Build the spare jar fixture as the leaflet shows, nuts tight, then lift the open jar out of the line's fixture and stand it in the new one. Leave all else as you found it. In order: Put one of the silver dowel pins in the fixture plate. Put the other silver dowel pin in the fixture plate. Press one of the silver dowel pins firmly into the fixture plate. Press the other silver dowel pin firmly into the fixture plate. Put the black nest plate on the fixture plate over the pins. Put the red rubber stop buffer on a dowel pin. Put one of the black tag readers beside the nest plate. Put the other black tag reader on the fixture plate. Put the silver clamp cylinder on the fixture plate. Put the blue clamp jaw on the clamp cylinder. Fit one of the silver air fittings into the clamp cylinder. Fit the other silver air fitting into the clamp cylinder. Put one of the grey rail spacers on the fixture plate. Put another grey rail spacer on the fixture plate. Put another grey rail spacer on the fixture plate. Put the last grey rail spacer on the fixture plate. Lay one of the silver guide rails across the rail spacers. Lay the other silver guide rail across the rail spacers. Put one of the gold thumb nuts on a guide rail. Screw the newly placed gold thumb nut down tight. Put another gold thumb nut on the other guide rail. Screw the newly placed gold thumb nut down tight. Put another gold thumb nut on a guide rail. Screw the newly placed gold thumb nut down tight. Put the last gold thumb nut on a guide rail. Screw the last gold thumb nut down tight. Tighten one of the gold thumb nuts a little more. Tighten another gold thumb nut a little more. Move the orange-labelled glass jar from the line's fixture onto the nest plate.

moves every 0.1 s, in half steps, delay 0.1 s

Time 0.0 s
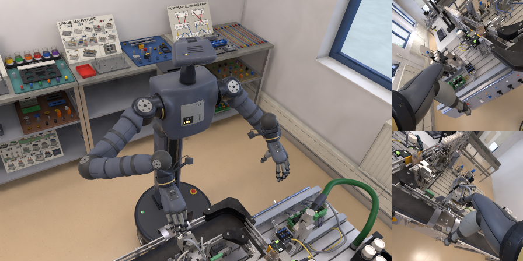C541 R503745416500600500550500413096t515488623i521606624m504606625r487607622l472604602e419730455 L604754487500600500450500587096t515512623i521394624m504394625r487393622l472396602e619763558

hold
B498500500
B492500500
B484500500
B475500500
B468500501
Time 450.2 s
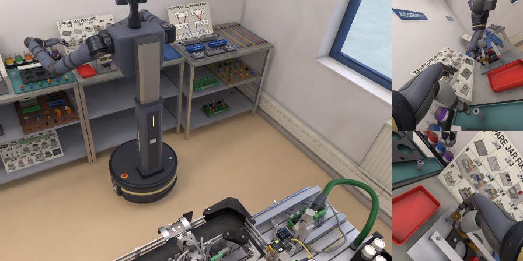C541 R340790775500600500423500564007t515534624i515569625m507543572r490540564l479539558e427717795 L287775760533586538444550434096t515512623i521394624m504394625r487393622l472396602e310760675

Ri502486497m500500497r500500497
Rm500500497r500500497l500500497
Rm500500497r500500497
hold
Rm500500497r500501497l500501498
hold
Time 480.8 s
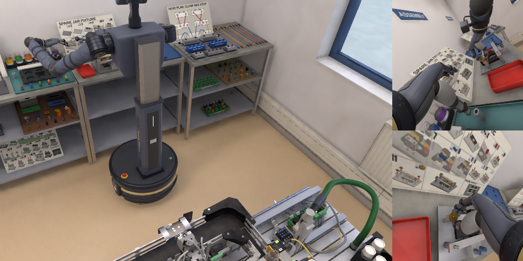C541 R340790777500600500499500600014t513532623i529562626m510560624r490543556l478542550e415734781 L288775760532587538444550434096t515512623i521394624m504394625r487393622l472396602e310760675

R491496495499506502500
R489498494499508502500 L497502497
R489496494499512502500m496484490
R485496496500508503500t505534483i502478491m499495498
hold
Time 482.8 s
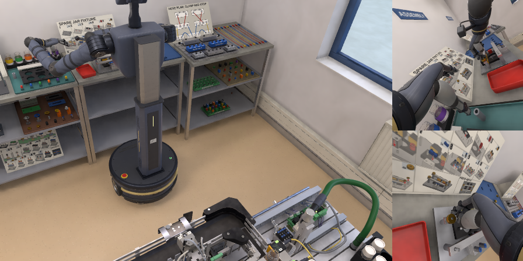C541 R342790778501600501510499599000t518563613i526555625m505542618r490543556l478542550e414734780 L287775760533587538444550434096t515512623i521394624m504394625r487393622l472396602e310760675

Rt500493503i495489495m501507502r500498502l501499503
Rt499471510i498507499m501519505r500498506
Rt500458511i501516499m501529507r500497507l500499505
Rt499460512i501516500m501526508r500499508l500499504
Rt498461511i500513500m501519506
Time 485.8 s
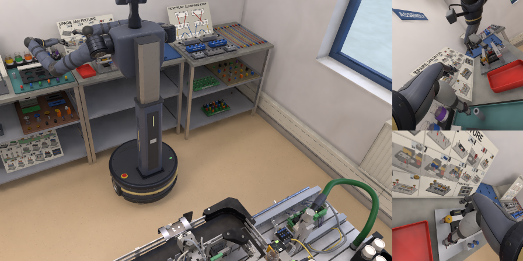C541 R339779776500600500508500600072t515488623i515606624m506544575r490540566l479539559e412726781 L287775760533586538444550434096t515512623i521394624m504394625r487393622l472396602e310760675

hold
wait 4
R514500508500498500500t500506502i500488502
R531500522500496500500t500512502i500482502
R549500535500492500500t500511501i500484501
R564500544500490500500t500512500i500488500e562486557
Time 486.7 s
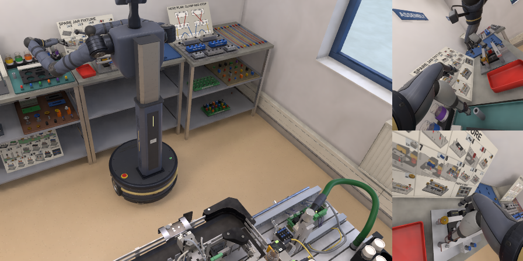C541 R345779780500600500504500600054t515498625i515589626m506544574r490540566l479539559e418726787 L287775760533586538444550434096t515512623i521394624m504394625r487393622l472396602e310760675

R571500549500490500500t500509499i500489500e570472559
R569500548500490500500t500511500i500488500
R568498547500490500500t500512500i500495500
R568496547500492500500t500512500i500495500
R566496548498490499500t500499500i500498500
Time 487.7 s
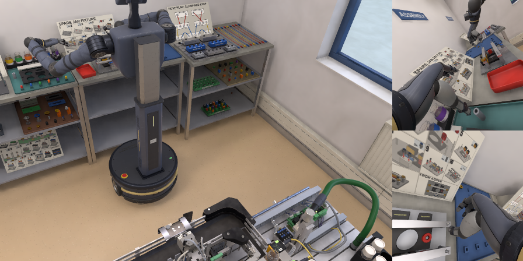C541 R383779808499600500485500599027t515517625i515575625m506543575r490540567l479539560e463718808 L287775760533586538444550434096t515512623i521394624m504394625r487393622l472396602e310760675

R565498547500492500500t500507499i500492499m500500497r500500497l500500498
R565498547500492500500t500501500i499500500m500500499r500500499l500500499
R565498550500492500500m500500501
R566500556500494500500i500505500m500500502l500500501
R564506557i500502500
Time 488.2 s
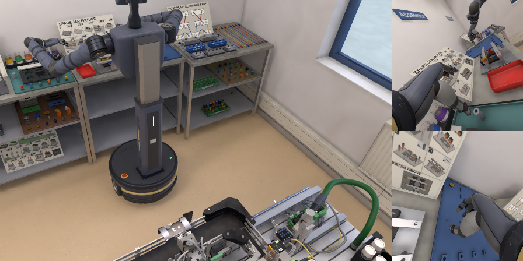C541 R401779822499600500478500597024t515520624i515574625m506543574r490540565l479539559e486716808 L287775760533586538444550434096t515512623i521394624m504394625r487393622l472396602e310760675

R562512557
R559516558
R559516558
R558514559
R556512561
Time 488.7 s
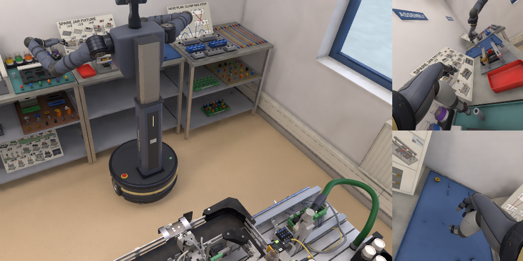C541 R417783838499600500477500597025t515519625i515574625m506543574r490540566l479539560e502717803 L287775760533586538444550434096t515512623i521394624m504394625r487393622l472396602e310760675

R558512559
R557514556
R554514554
R554516551
R549524547
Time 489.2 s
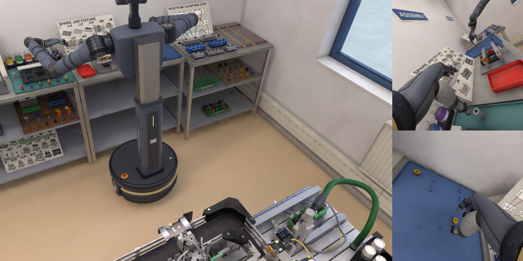C541 R433787853499600500477500597025t515519625i515574625m506543574r490540566l479539560e511718799 L287775760533586538444550434096t515512623i521394624m504394625r487393622l472396602e310760675

R540534543
R523544526
R510548510
R502542501
R498528499
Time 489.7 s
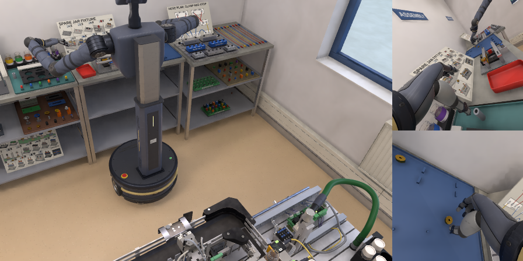C541 R439798860499600500477500597025t515519625i515574625m506543574r490540566l479539560e511721799 L287775760533586538444550434096t515512623i521394624m504394625r487393622l472396602e310760675

R498512499
hold
R500500500
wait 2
R500504500
R500508500
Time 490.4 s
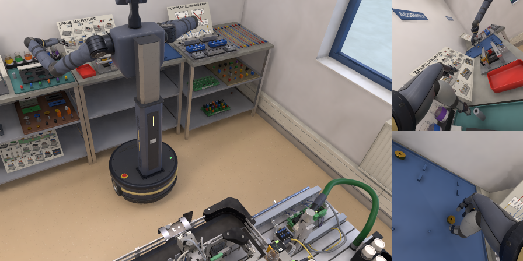C541 R439800860499600500478500597025t515519625i515574625m506543574r490540566l479539560e511722799 L287775760533586538444550434096t515512623i521394624m504394625r487393622l472396602e310760675

R501510498
R501510498
R501512498
R500512500
R500510500
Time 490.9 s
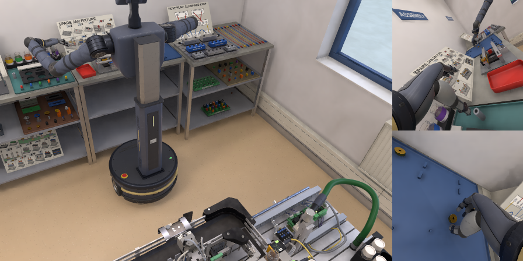C541 R439803859499600500478500597025t515519625i515574625m506543574r490540566l479539560e510723799 L287775760533586538444550434096t515512623i521394624m504394625r487393622l472396602e310760675

R501510498
R501510498
R500508500
R500504500
hold
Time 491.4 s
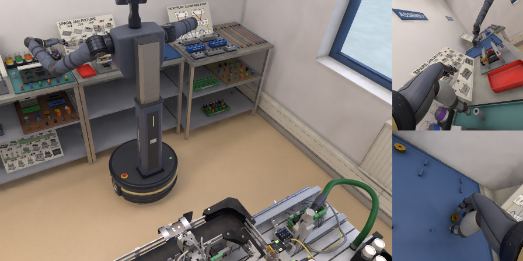C541 R439806859499600500478500597025t515519625i515574625m506543574r490540566l479539560e509724799 L287775760533586538444550434096t515512623i521394624m504394625r487393622l472396602e310760675

hold
Rt500505500i500496500
Rt500506500i500495500
Rt500506500i500495500
Rt500505500i500495500
Rt500505500i500495500
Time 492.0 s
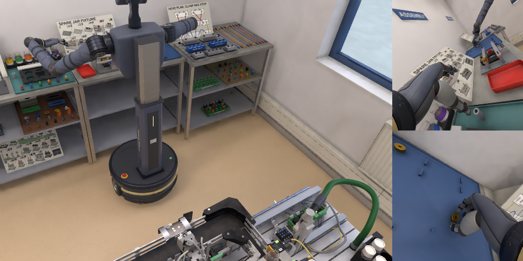C541 R439806859499600500478500597016t515526625i515569625m506543574r490540566l479539560e510724799 L287775760533586538444550434096t515512623i521394624m504394625r487393622l472396602e310760675

Rt500504500i500495500
Rt500505500i500495500
Rt500500499i500497500
Rt500504499i500496499m500500499
Rt500509497i501492497m500500497r500500497l501500497
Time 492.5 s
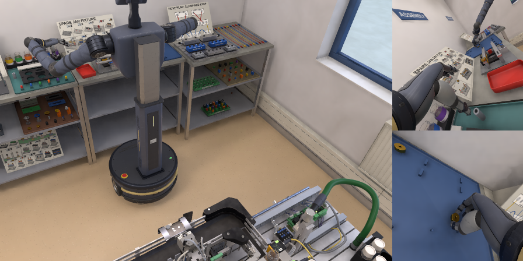C541 R439806859499600500478500597012t515528624i515566626m506543574r490540566l479539560e510724799 L287775760533586538444550434096t515512623i521394624m504394625r487393622l472396602e310760675

Rt501510498
Ri501492498m500500497r500500497
Rm500500497r500500497l501500497
Rm500500497
Ri501491498m500500497r500500497
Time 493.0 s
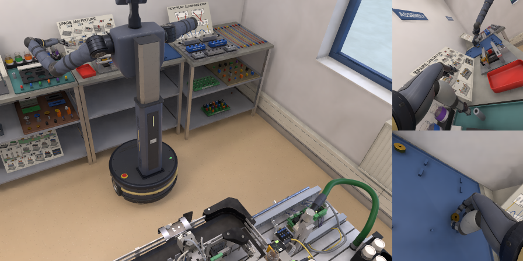C541 R439806859499600500478500597010t515529624i515565625m507544570r490540561l479539555e510724799 L287775760533586538444550434096t515512623i521394624m504394625r487393622l472396602e310760675

R500498500m500500497r500501497l500500498
R500484500
R502468501m500500497r500501497l500501498
R501446498
R499430492500498500500m500500497r500501498
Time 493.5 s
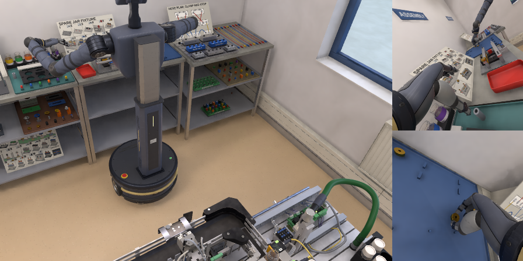C541 R439799859499600500478500597010t515529624i515565625m507544565r490541557l479540552e512722798 L287775760533586538444550434096t515512623i521394624m504394625r487393622l472396602e310760675

R490430477500496500500m500501498l500501499
R479444460498496499500
R467464445500494497500
R459478436500492500500m500501499r499502499l500501499
R453482434500490500500e489492507
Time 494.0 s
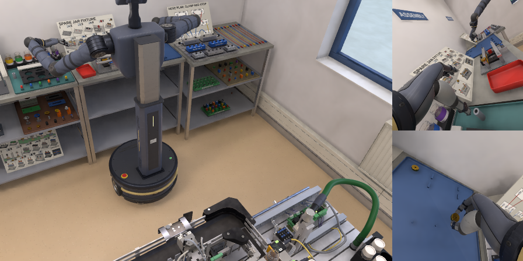C541 R432786847500600500473500596010t515529624i515565625m507545563r490542556l478541551e514718797 L287775760533586538444550434096t515512623i521394624m504394625r487393622l472396602e310760675

R450482434498490499500
R449482433498492499500
R449484433500492500500
R450484431500490500500
R450484429498490499500
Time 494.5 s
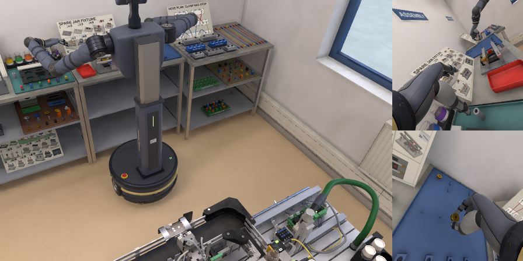C541 R418781829500600500464500593011t515529624i515565625m507545563r490543556l478542551e507717801 L287775760533586538444550434096t515512623i521394624m504394625r487393622l472396602e310760675

R447486429500492500500
R444490432500494500500
R442494435498496499500e438498522
R442496438
R440498441500498500500
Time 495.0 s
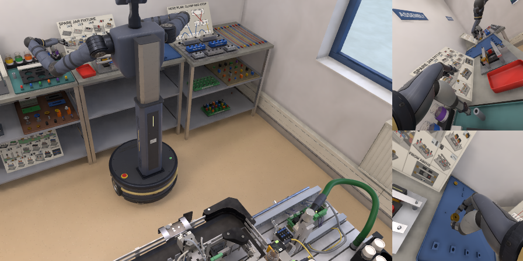C541 R403778810501600500460500592011t515529624i515565625m507545563r490543556l478542551e491718806 L287775760533586538444550434096t515512623i521394624m504394625r487393622l472396602e310760675

R437500441
R437500441
R438500443
R440500441
R440498441
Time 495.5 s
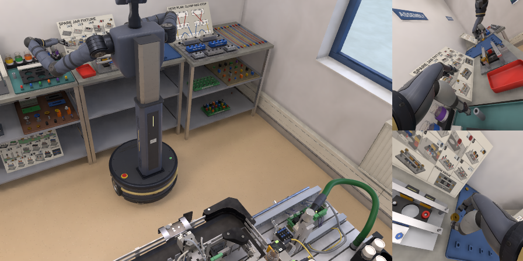C541 R385778794500600500459500591011t515529624i515565625m507545563r490543556l478542551e467721808 L287775760533586538444550434096t515512623i521394624m504394625r487393622l472396602e310760675

R437498441
R436500443t500508498
R437500441
R435500440
R434500442
